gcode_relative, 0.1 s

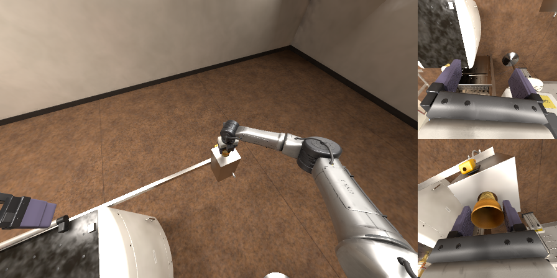R 567 -203 1150, 0 0 -100, 0 -100 0, 57. L 316 305 1562, 0 0 -100, 0 -100 0, 94. Head -14 57. Camera 228 -17 1834, 52 -13 -84, -25 -97 0

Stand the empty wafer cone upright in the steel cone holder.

T1 G91 G1 X0.0 Y0.1 Z-1.2 A0.0 B0.0 C0.0 S56.0
